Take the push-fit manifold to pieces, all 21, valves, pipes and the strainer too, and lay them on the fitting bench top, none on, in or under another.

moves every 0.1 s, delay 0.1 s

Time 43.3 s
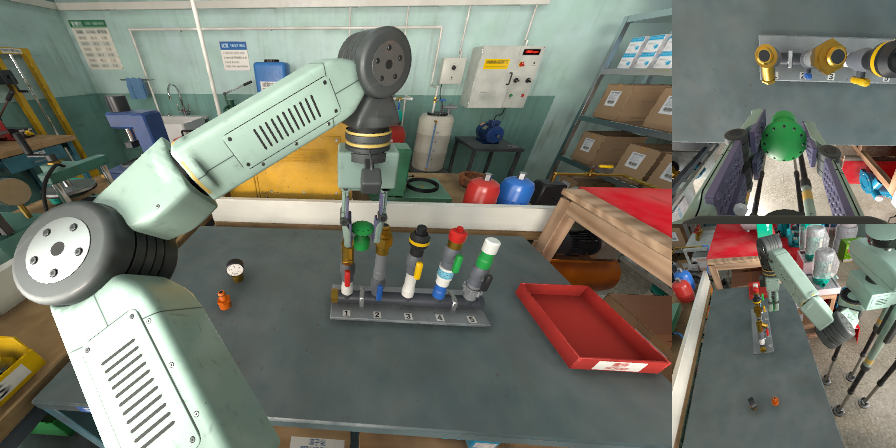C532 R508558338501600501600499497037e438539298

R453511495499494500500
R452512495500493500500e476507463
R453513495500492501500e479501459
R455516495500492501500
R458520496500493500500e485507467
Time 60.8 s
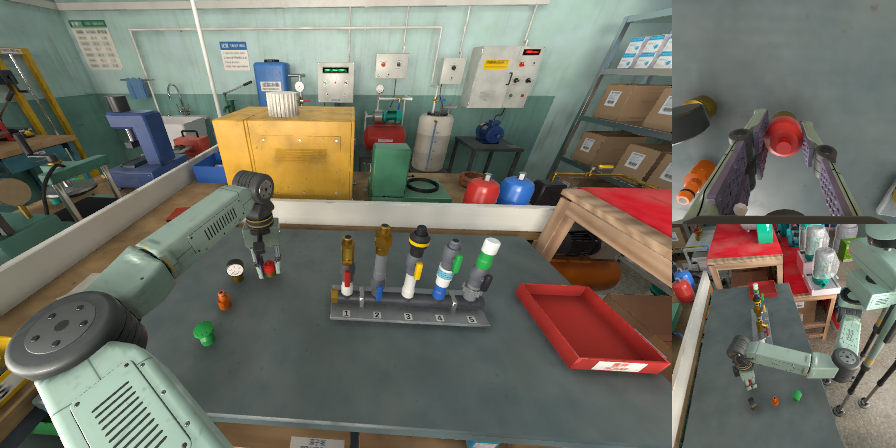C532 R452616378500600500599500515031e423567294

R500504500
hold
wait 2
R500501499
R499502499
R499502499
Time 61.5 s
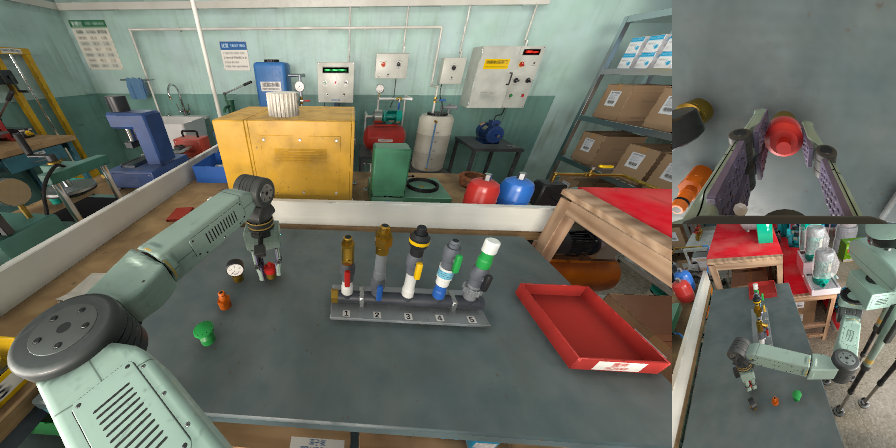C532 R452618378500600500599500515031e423569293

R499502499
R500502500
R500502500
hold
R500502500
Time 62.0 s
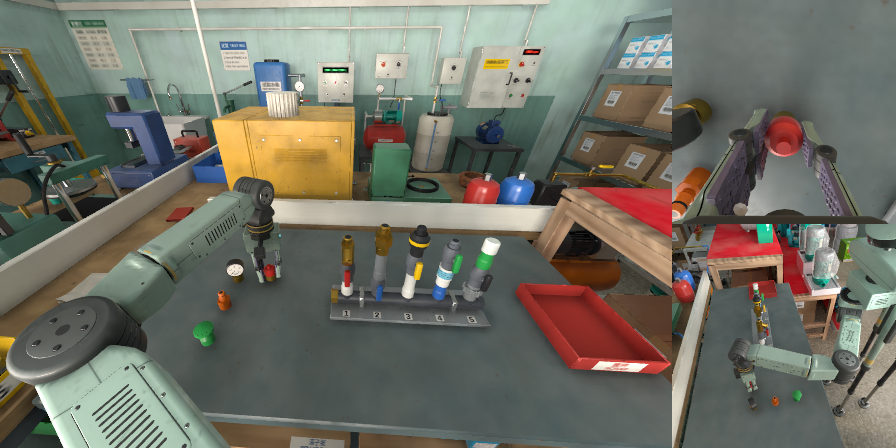C532 R452619378500600500599500515031e423569293

R500502500
R500502499
R500502499
R501503500
R501504500
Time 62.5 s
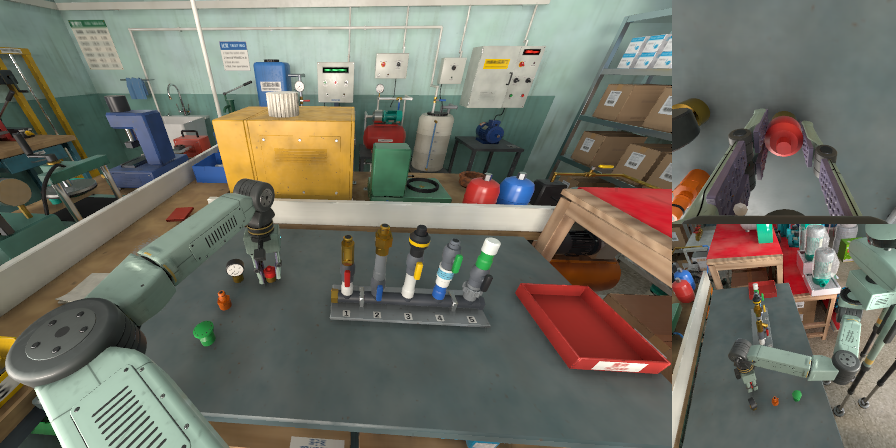C532 R452620378500600500599500515031e422570293

R500500500
hold
hold
hold
hold
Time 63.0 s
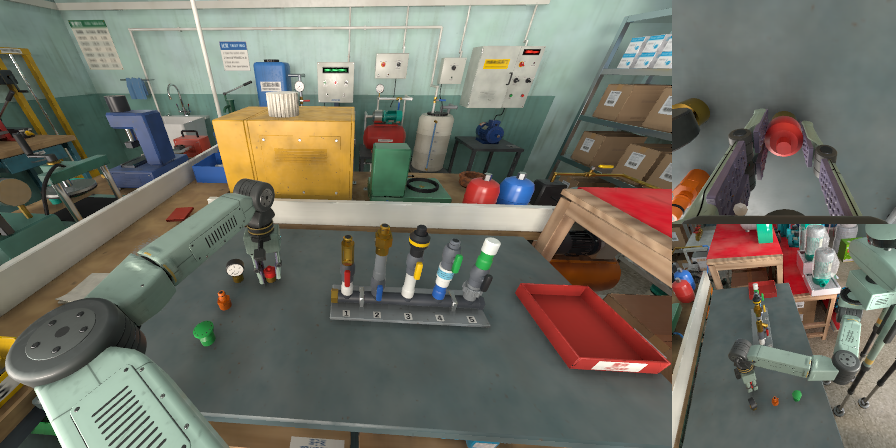C532 R452620378500600500599500515031e422570293

hold
R501500500500500500520
hold
hold
hold
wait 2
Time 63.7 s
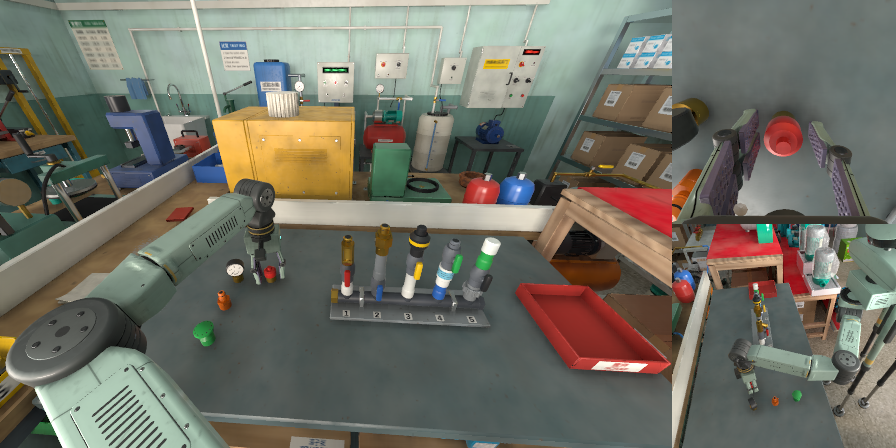C532 R452620378500600500599500515052e423570293

hold
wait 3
R500495500
R500488500
R499480500
R499474500
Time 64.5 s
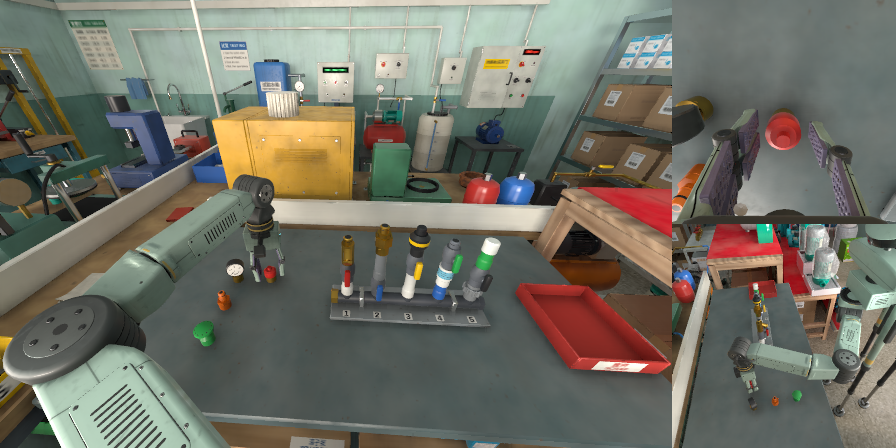C532 R452617378500600500599500515052e423569293

R500466500
R503460499
R508457497
R516457495
R526460491
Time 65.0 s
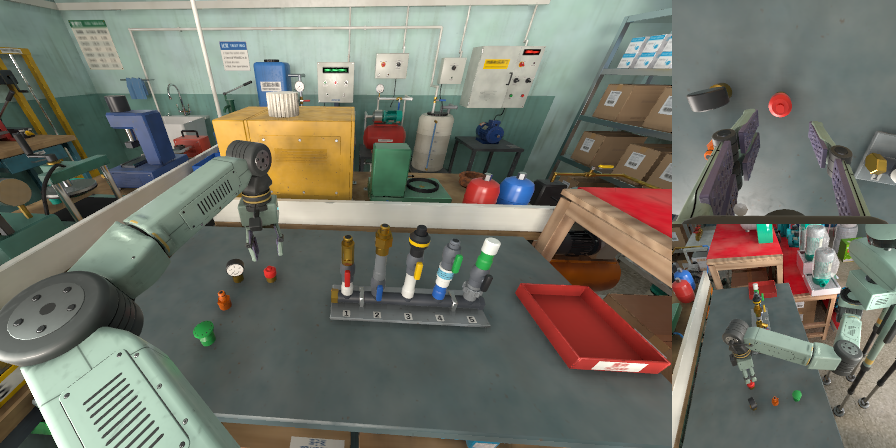C532 R454596377500600501599500515052e425559294

R534464487499501500500
R538468486499502500500
R540470487500503500500
R539471487500503500500
R538471485499503500503
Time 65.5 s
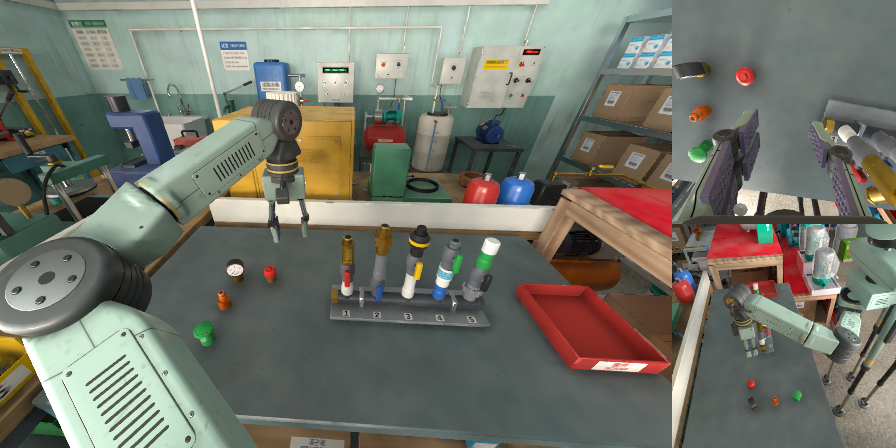C532 R474577370500600501599500512052e431548296

R536472485499504499503
R537472486500504499496
R539474487500504500500
R542476488500505500500
R544483490499505499505
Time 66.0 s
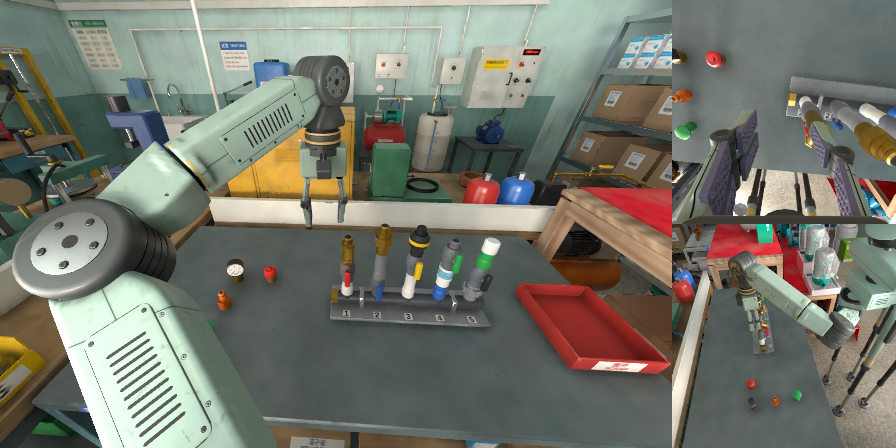C532 R495562362500600500600500504055e440539300

R547489491499504499500e524487512
R550494492500504500500
R554496492501504500500
R553499493500503499500
R552501494500502499500
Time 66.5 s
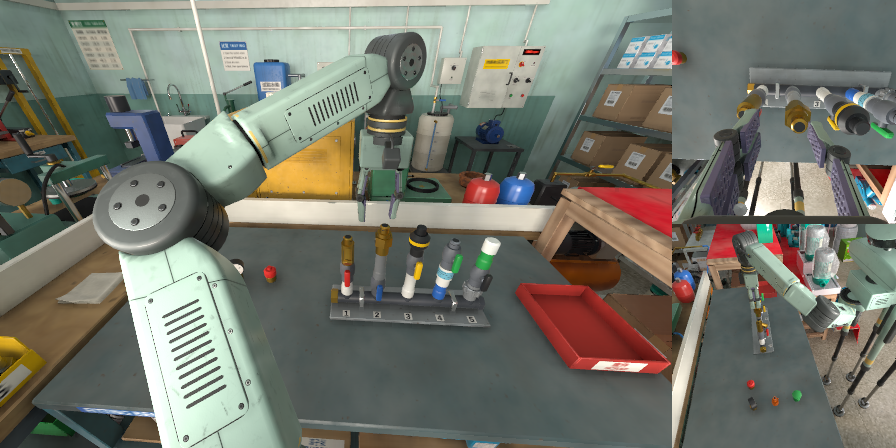C532 R522557357499600500600501496050e454532307

R550500494500502499500
R548499494e534503519
R544499495
R543500496
R542500497
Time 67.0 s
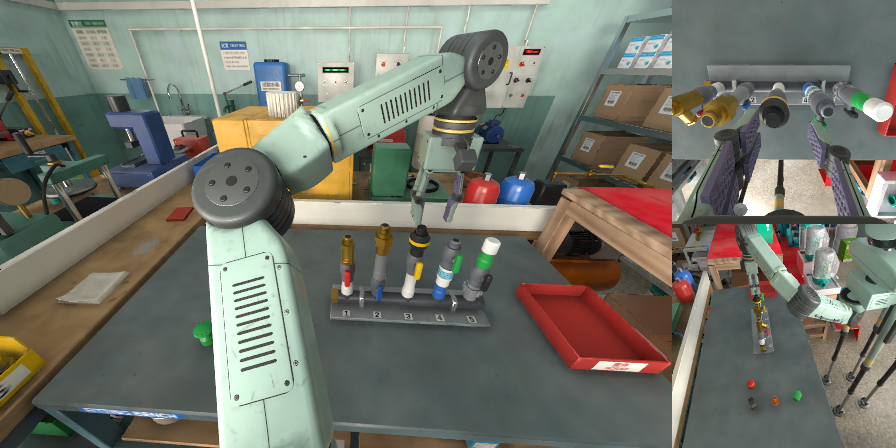C532 R549557354500600499600500494050e472531316

R539501498
R535504498
R534506498
R531506498
R529505498
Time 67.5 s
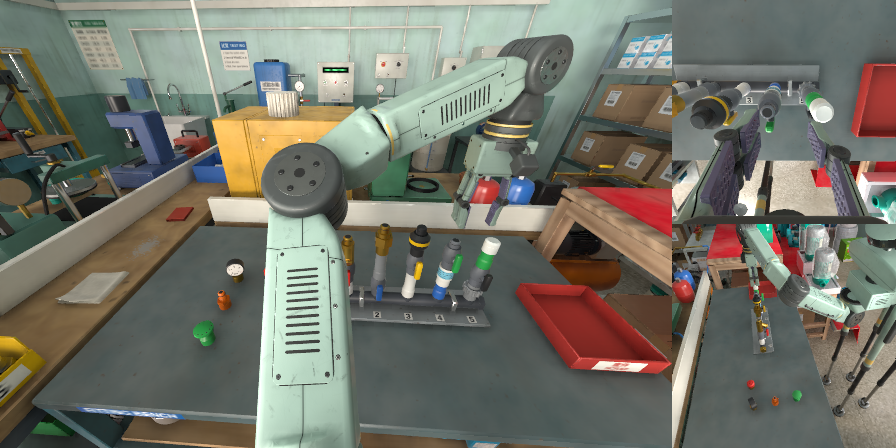C532 R569558353500600500600500494050e490531321

R524508498
R520512499
R513516500
R507518500
R503517500
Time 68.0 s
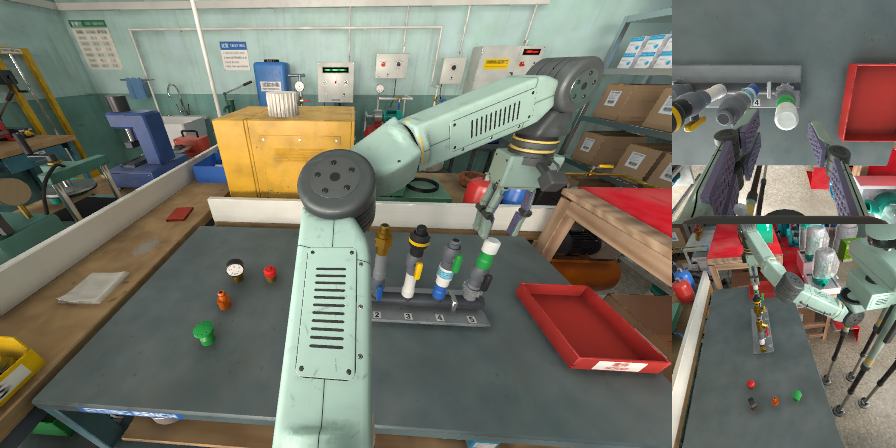C532 R580565352500600500600500494050e500533323

R501516500
R500513500
R500511500
R501509500
R501507499
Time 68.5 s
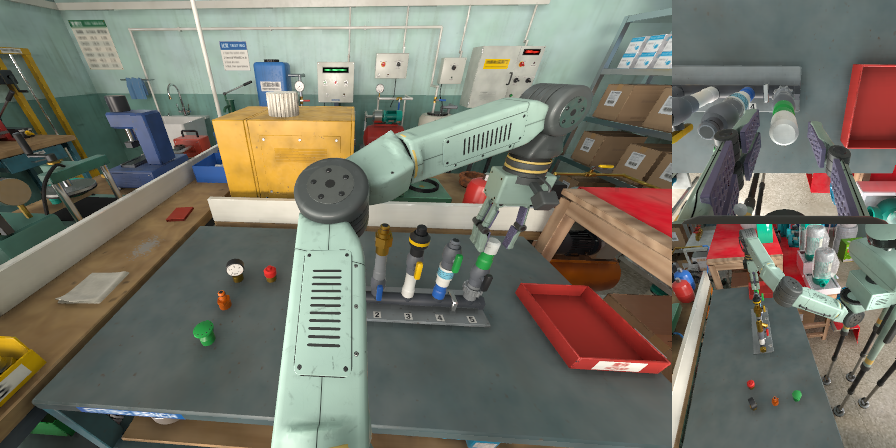C532 R581572352501600500600499494050e498537325

R500504499
R500501500
hold
hold
R500500500500501500467
hold
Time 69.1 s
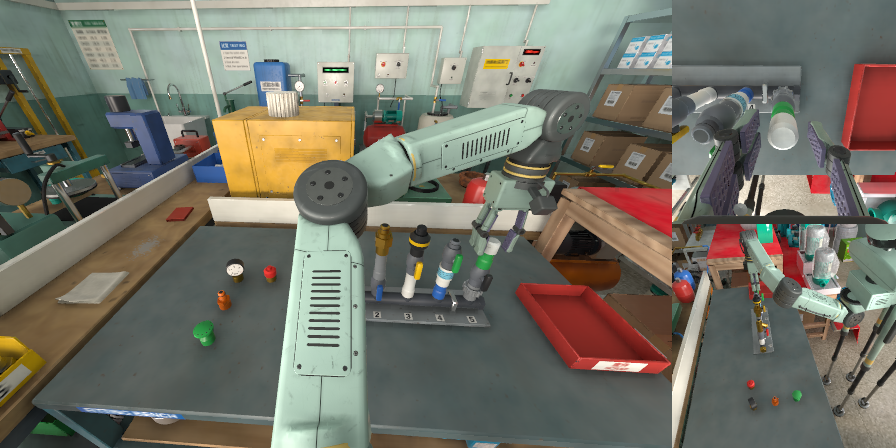C532 R581574352501600500600499494050e498537325

hold
hold
hold
hold
hold
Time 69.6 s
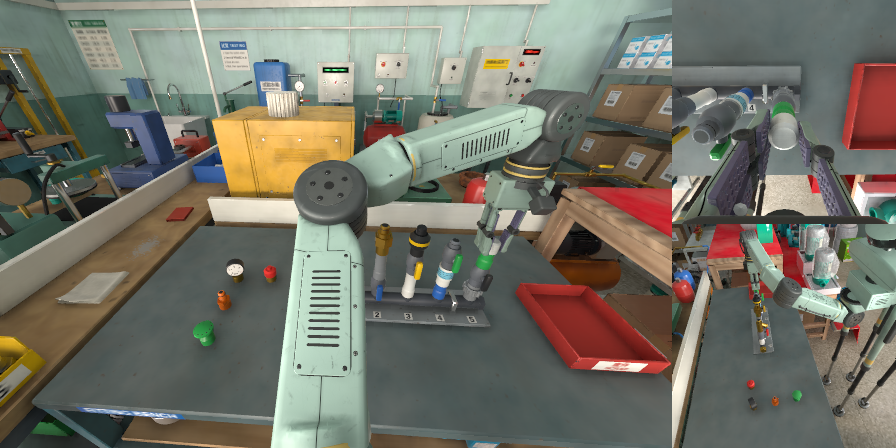C532 R581574352501600500600499493028e498537325

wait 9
R500499500
R499497500
hold
R499496500
R500495500
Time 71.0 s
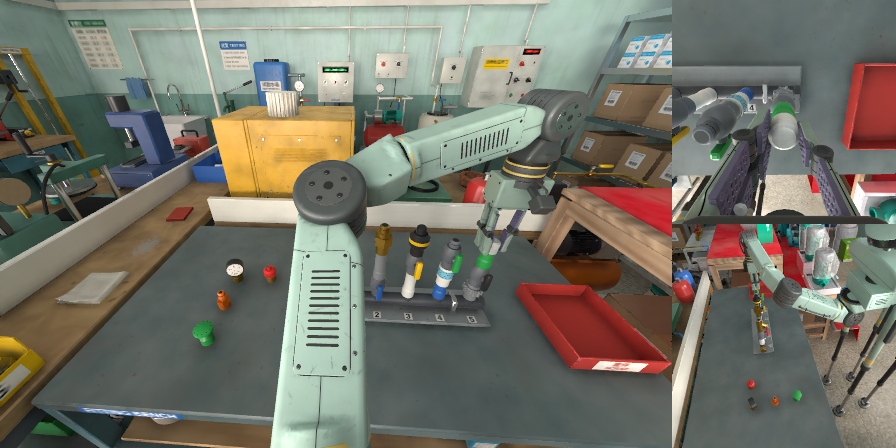C532 R581574352501600500600499493027e497537325

hold
R500494499
R500492499
R499493499
R500498500
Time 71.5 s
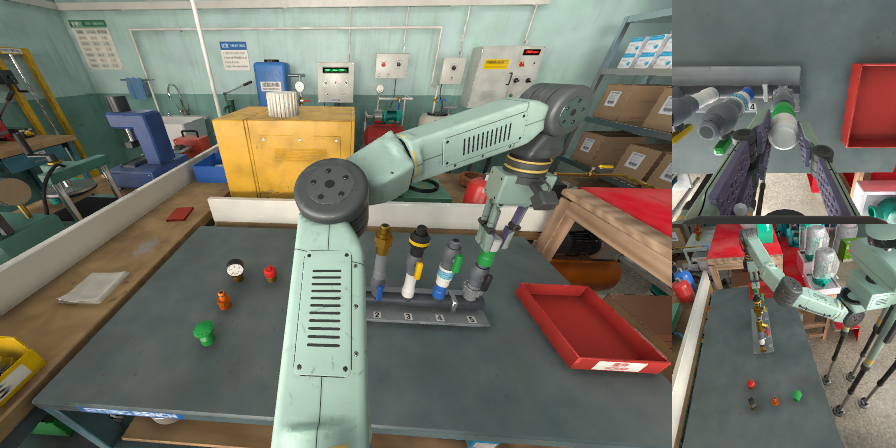C532 R581572352501600500600499493027e498537325

R500498500
R500496500
R500496500
R500496500
R500495500
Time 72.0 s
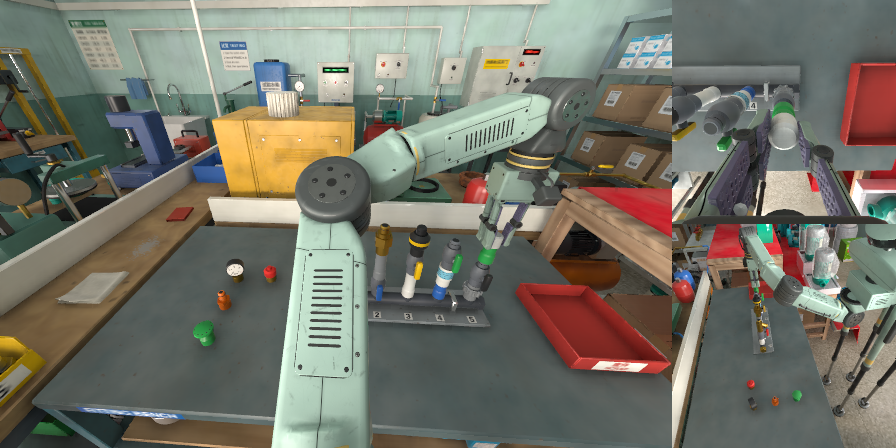C532 R581570352501600500600499493027e499536324

R501495500
hold
hold
R499500501
hold
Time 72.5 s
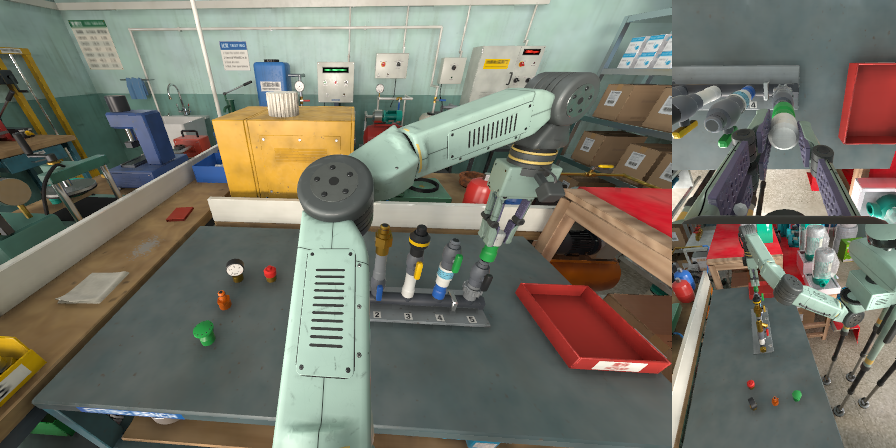C532 R581568352501600500600499493027e499535324

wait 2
R500501500
R500503500
R500504500
R500504500
R500504500
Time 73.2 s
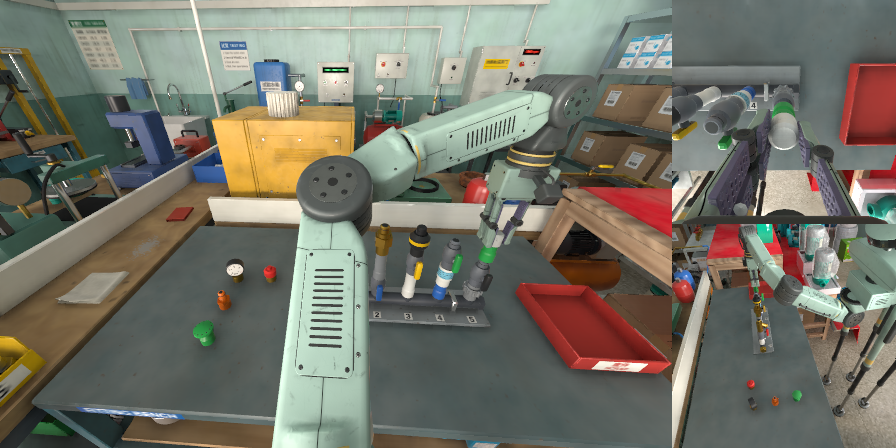C532 R581569352501600500600499493027e499536324

R500504500
R500504500
R500504500
R499504500
R499504500
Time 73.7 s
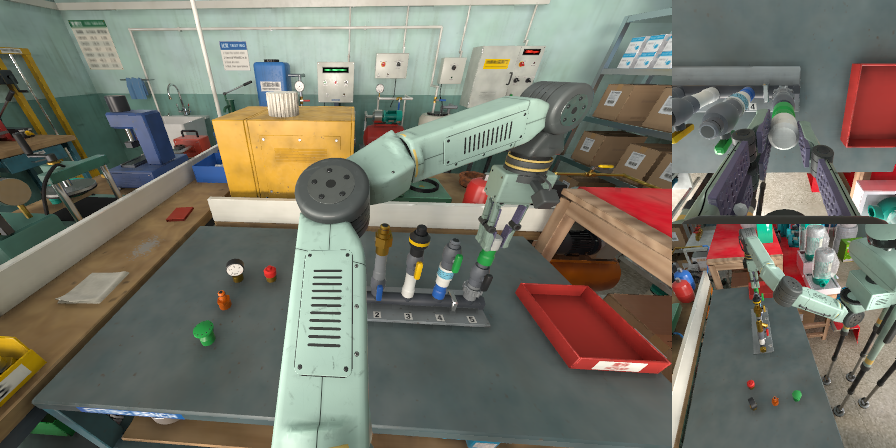C532 R581571352501600500600499493027e498537325

R499503500
R499503500
hold
hold
hold
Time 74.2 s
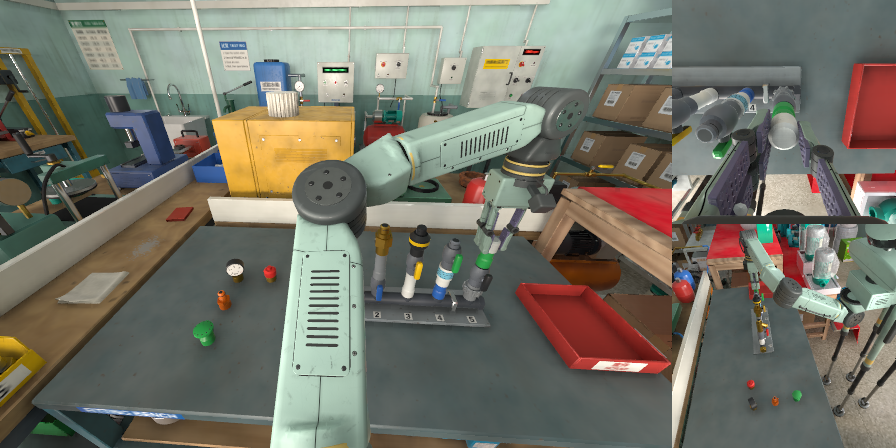C532 R580573352501600500600499493027e497537325

R500501500
hold
hold
R500501500
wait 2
R500501500
R500502500
hold
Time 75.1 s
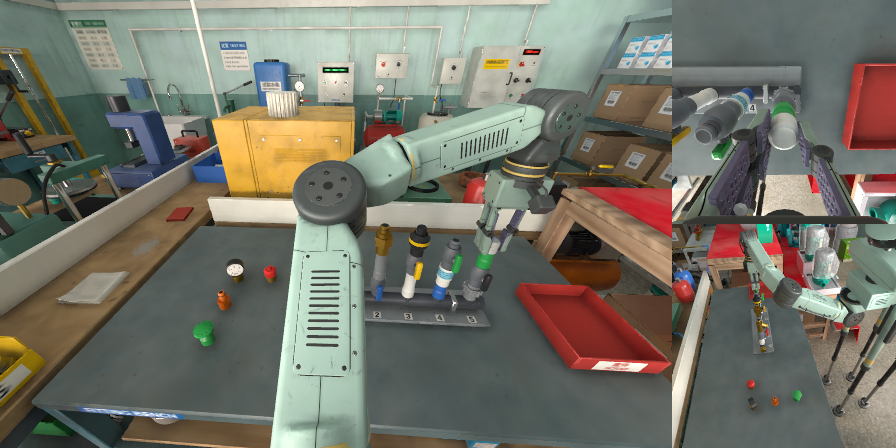C532 R580574352501600500600499493027e497538325

hold
hold
R499500500
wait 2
R500499500
R500498500
hold
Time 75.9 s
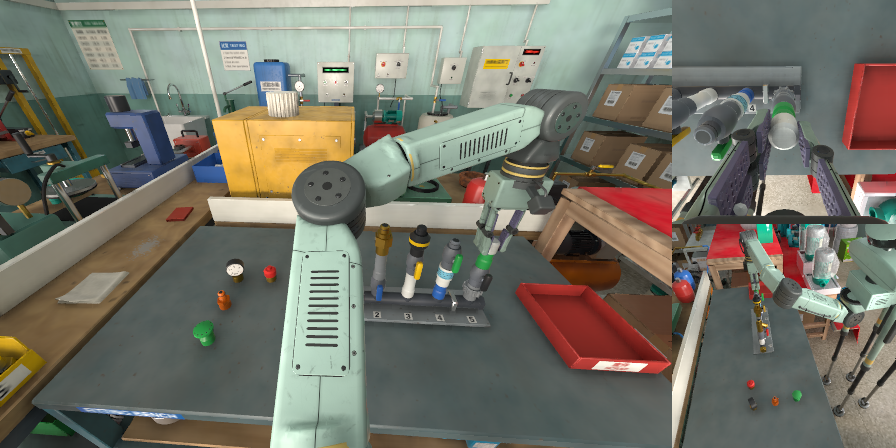C532 R580574352501600500600499493027e497538325

hold
hold
R500497500
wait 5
R501496499
hold
hold
hold
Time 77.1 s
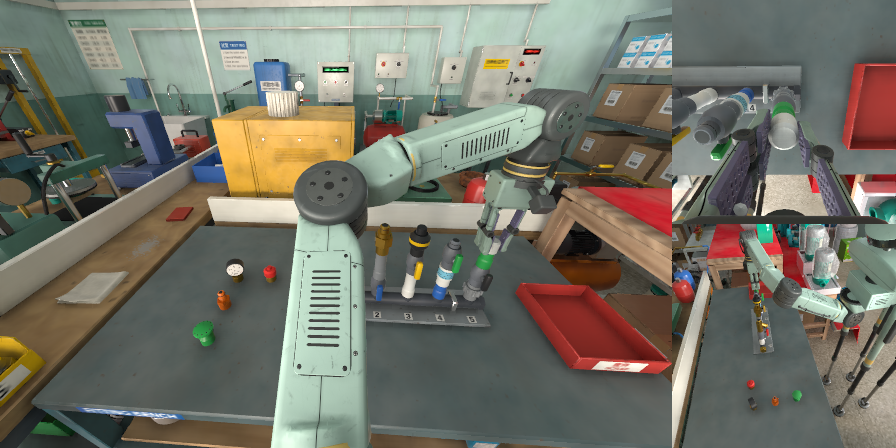C532 R581574352500600500600500493027e498538325

hold
R499495499
hold
hold
hold
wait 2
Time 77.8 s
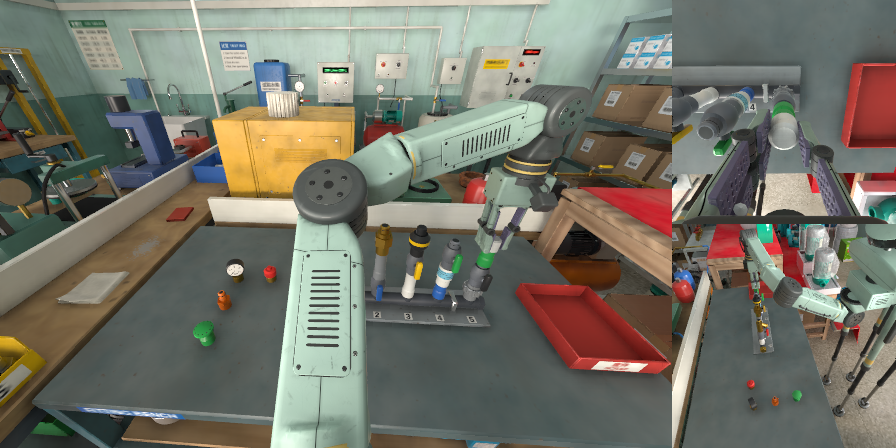C532 R581572352501600500600499493027e498537325

hold
R500502500
R500503500
R500504500
R500503501
hold
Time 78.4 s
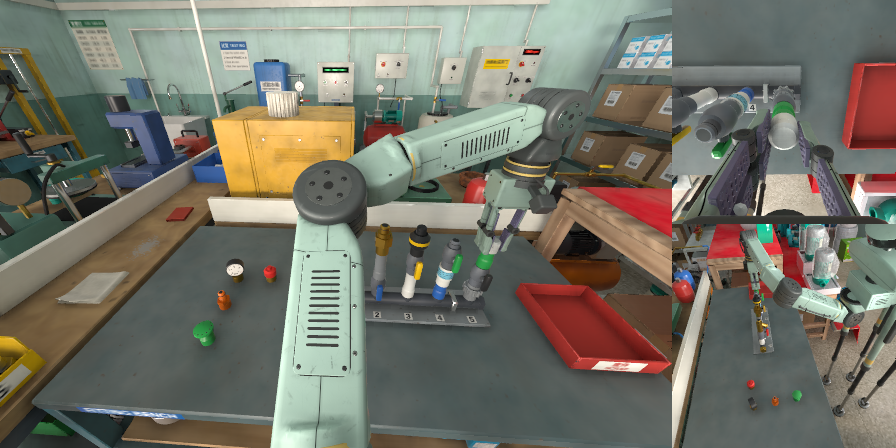C532 R581574352501600500600499493027e498538325

hold
hold
R500500500
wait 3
R501500500500499499500
hold
hold
R500499500
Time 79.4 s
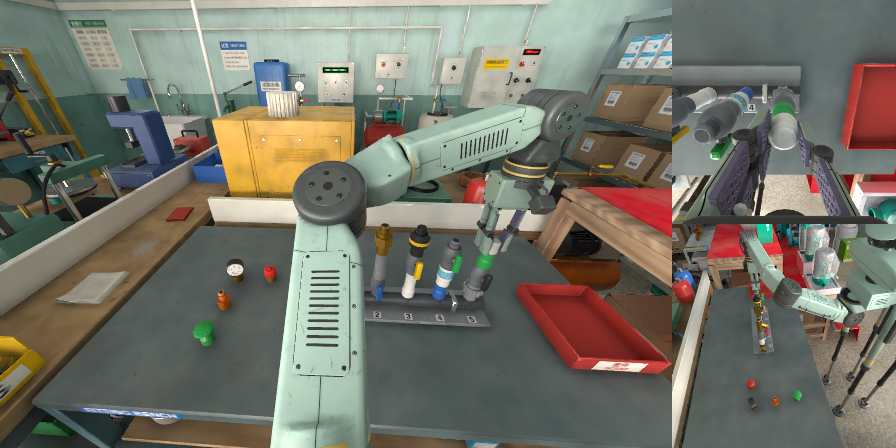C532 R581574352501600500600499494027e497538325

R500499500500500499500
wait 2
R501498500
R500498500500500499500
R500498500
hold
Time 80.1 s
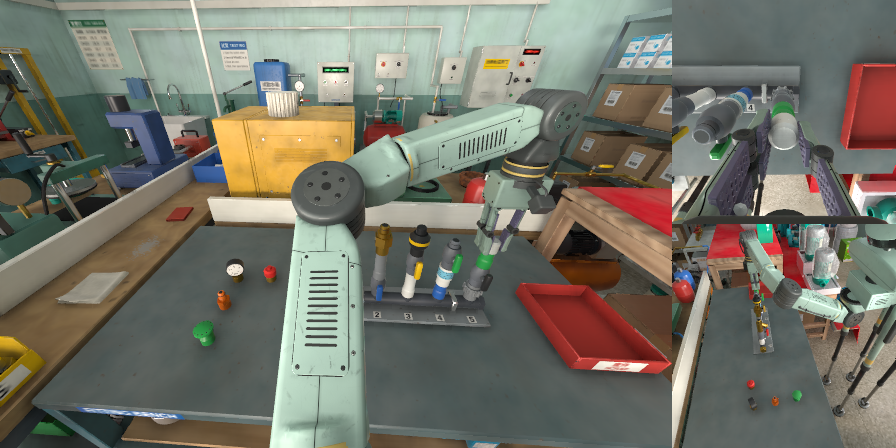C532 R581574352502600500600498494027e497538325

hold
R501498500500500499500
R501497499
hold
hold
R500497500500500499500
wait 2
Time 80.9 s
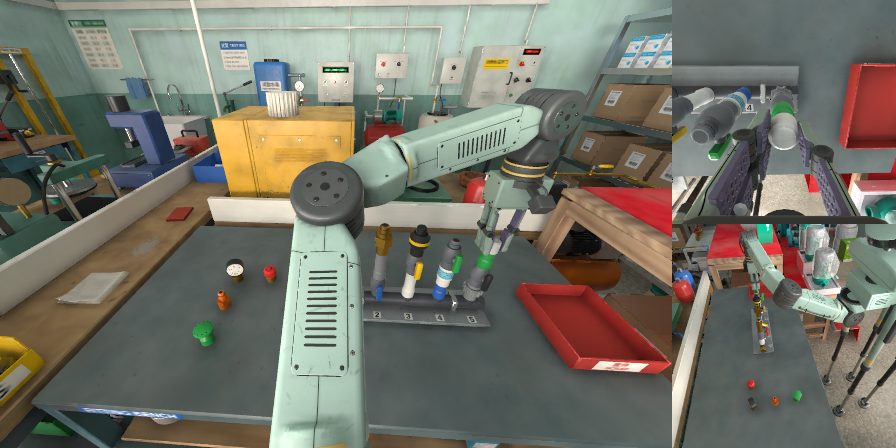C532 R581574352503600500600497494027e496538325

R500498499
R500498499500500499500
hold
hold
R500497500500500499500
hold
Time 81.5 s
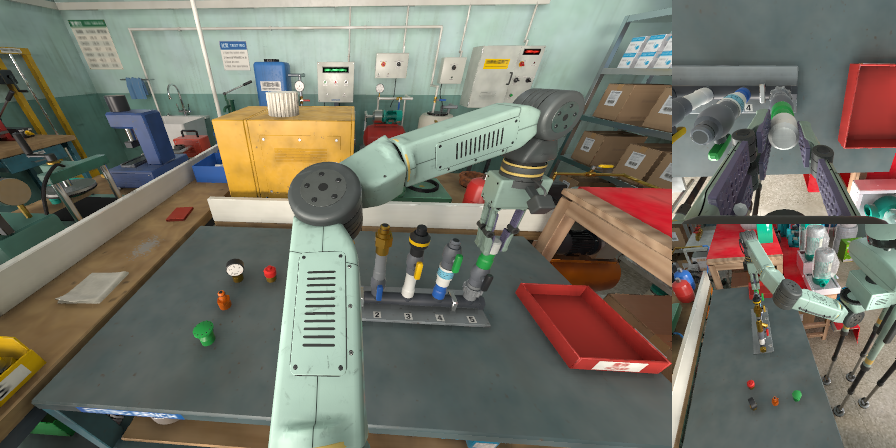C532 R581574352504600499600496494027e496538325

hold
R501498499500500499500
R501498499500500498500
hold
hold
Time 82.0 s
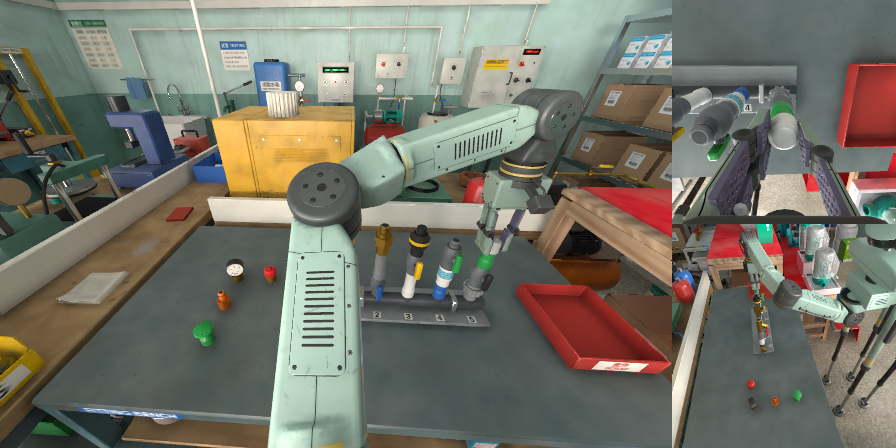C532 R581574352505600499600495494027e495538325

R501498500
R502498500500500498500
hold
hold
hold
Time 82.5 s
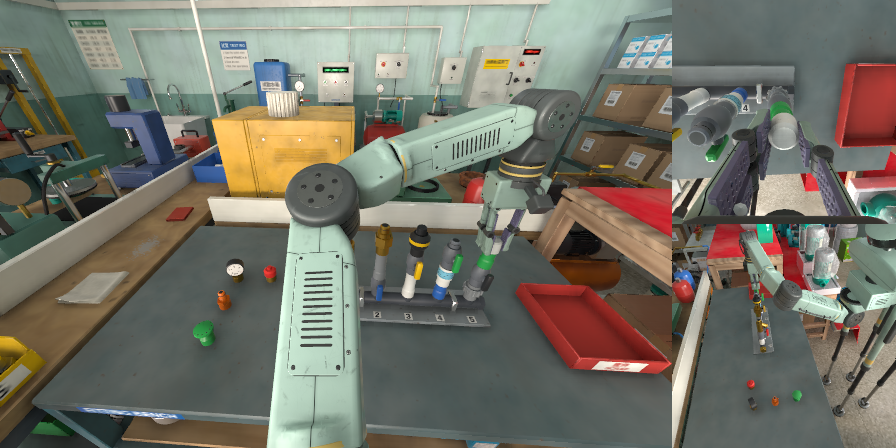C532 R581574352507600499600493494027e495539326

R500498499
hold
hold
R500498499500500499500
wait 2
R501498500500500499500
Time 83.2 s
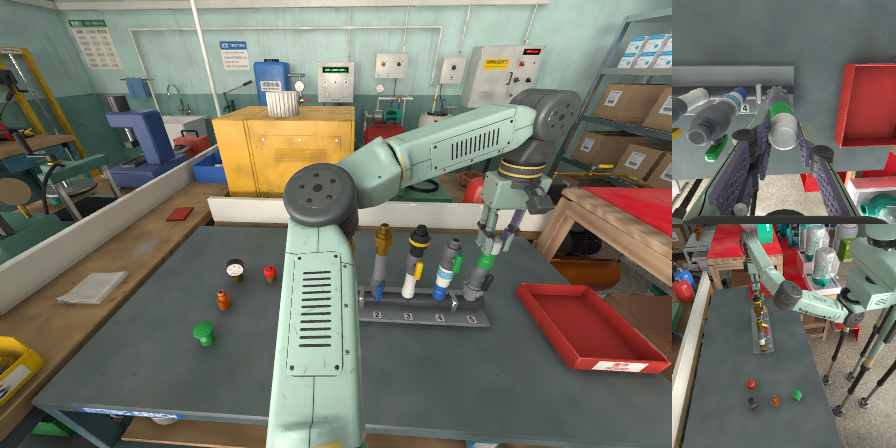C532 R581573352507600500600493494027e494539325

R501498500500500498500
hold
hold
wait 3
R500497500500500498500
hold
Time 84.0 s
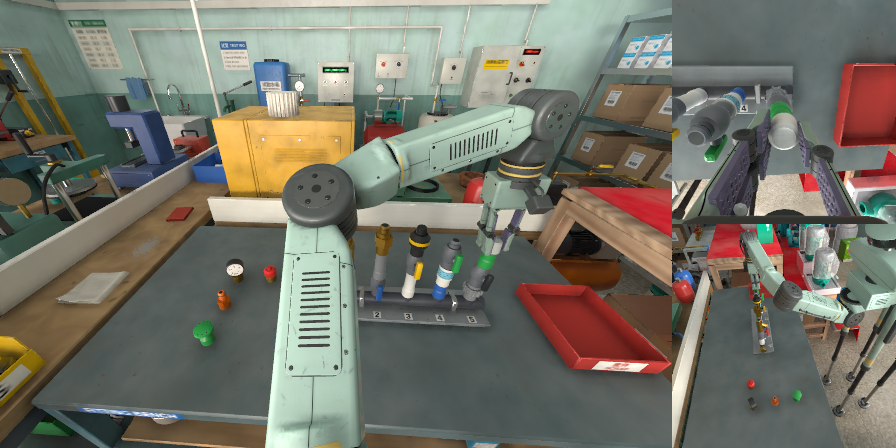C532 R581573352508600500599492494027e494539326

hold
R501497500
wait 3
R500497500500500498500
hold
hold
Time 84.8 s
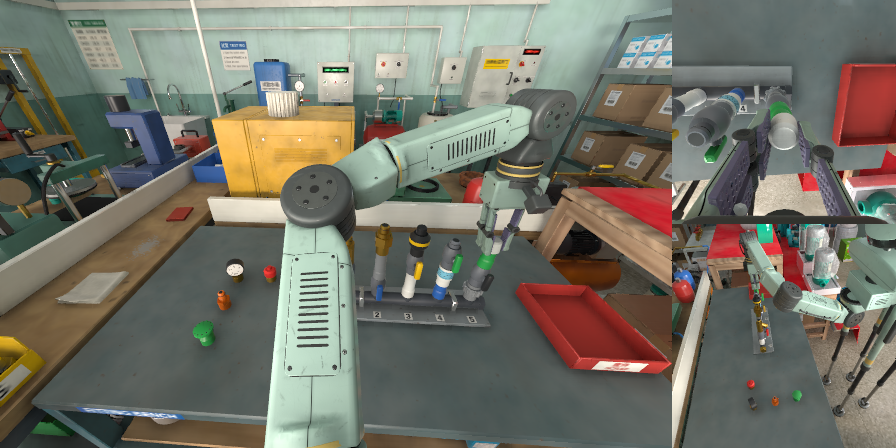C532 R581573352510600499599490494027e493539326

R501497499
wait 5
R500496500
R500496500500500498500
hold
hold
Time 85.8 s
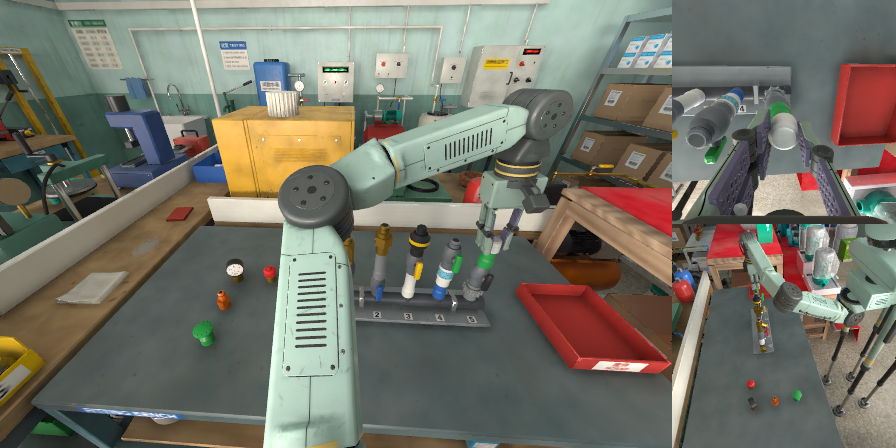C532 R581573352511599499599489494027e493539326

R501496500
hold
R501496499
hold
hold
